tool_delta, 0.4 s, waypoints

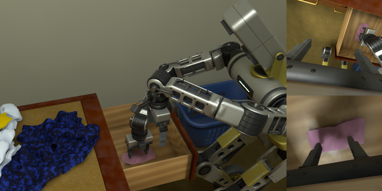R 8 1219 1112, -3 100 8, 94 0 34, 66. L 66 862 890, 0 100 0, -31 0 95, 110. Camera 1802, 2 62 78, 100 -3 0

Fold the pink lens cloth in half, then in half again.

R491500515500503500500 L500500500
